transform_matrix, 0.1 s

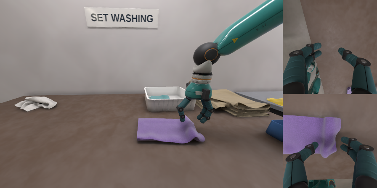R 280 -430 60, 0 0 -100, -63 -78 0, 59, tips 0 -40 145, 12 36 146, -12 36 146. L 604 258 217, 20 3 -98, 64 -76 11, 44, tips 0 31 145, 12 -30 147, -12 -30 147. Base. Head -42 20. Camera 177 -62 281, 70 -63 -34, -67 -74 0
right matrix: 0.776 -0.631 0.001 0.280 -0.631 -0.776 0.003 -0.430 -0.001 -0.003 -1.000 0.060; gripper: 0.059; thumb: 0.000 -0.040 0.145; index: 0.012 0.036 0.146; middle: -0.012 0.036 0.146
left matrix: 0.744 0.638 0.198 0.604 0.646 -0.762 0.028 0.258 0.169 0.108 -0.980 0.217; gripper: 0.044; thumb: 0.000 0.031 0.145; index: 0.012 -0.030 0.147; middle: -0.012 -0.030 0.147
base: 0.000 0.000 0.000
head: -0.733 0.348

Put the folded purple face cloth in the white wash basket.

right matrix: 0.776 -0.631 0.000 0.296 -0.631 -0.776 0.004 -0.410 -0.002 -0.003 -1.000 0.066; gripper: 0.060; thumb: 0.000 -0.038 0.146; index: 0.012 0.038 0.146; middle: -0.012 0.038 0.146
left matrix: 0.744 0.638 0.198 0.604 0.646 -0.762 0.028 0.258 0.169 0.107 -0.980 0.217
